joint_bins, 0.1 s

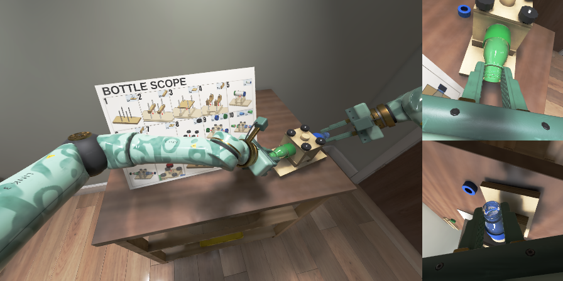R joints 71 54 -44 64 137 -101 87, 613 -372 831, 16 64 -75, -77 -39 -50, 24. L joints 83 12 -89 102 47 -51 -124, 513 -165 831, 39 -73 -56, -88 -47 1, 24. Torso joints 192. Base. Head 3 48. Camera 214 4 1222, 67 3 -74, 5 -100 0

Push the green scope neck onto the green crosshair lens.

130 126 128 123 129 126 126 46 128 130 128 131 128 128 128 46 128 128 128 128 128 128
